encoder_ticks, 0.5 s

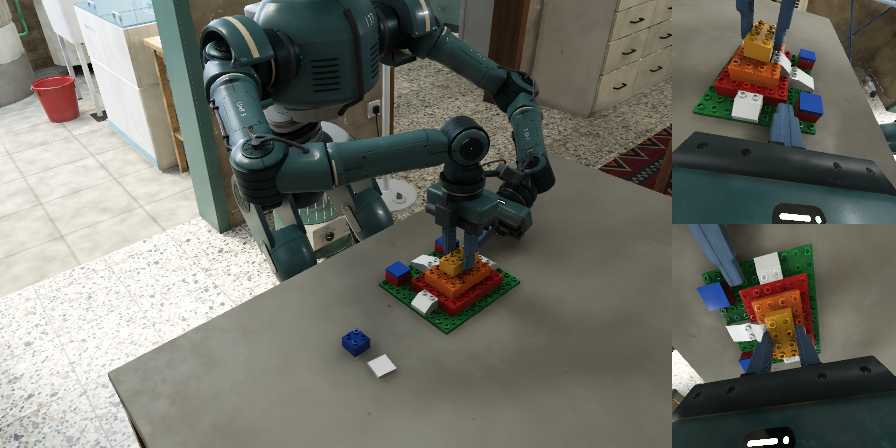R joints 77 25 -78 86 -105 93 -30, 515 -97 72, 7 0 -100, 100 -1 7, 30. L joints 53 35 -75 85 -55 42 -77, 471 -11 21, -1 -91 -41, -100 1 -1, 0. Torso joints 342. Base. Camera 952 -687 626, -66 50 -56, 63 78 -4
2925,2334,1155,3028,849,3108,1701,30,2654,2442,1198,3018,1419,2531,1174,0,342,0,0,2048

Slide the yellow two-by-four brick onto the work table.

2927,2340,1156,3041,841,3105,1712,1,2653,2441,1191,3013,1412,2531,1176,0,341,0,0,2048
